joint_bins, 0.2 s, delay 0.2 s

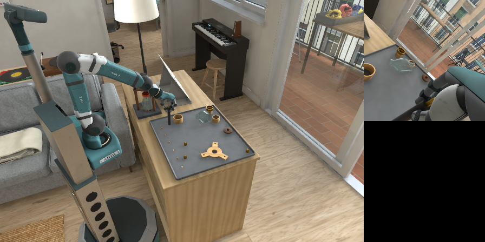R joints 18 -9 135 16 1, 455 -113 265, 2 0 -100, 95 -32 1, 7, tips 15 34 124, 22 58 125, 4 54 125. Torso joints 627. Base. Camera -251 -1056 1094, 51 60 -62, 74 -67 -4

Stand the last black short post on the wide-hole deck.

111 129 119 134 129 0 128 128 128 128 128 128 128 128 128 128 128 128 128
